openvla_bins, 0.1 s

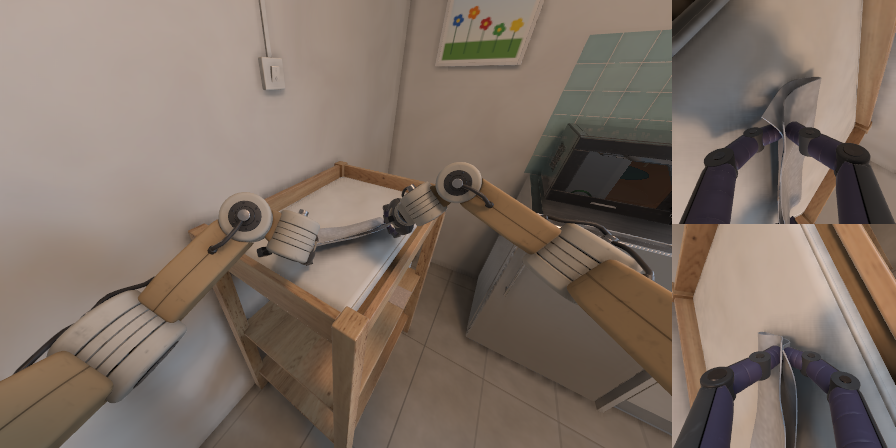R 155 0 669, -6 16 98, 30 94 -14, 0, tips 0 -8 145, 0 4 144. L -79 57 579, -6 16 99, -29 -95 14, 0, tips 0 9 144, 0 -8 144. Head -10 33. Camera 1304, 0 -84 -55

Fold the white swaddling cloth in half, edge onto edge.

128 129 128 128 128 128 0 128 128 128 128 128 128 128 129 127 128 128 128 0 128 128 128 128 128 128 128 128
